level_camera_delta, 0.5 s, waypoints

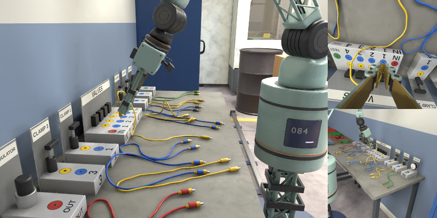R -141 285 901, -48 88 6, -12 0 -99, 12. Camera 1249, 0 31 95, 100 1 0

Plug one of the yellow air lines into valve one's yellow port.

R445521504503500504488
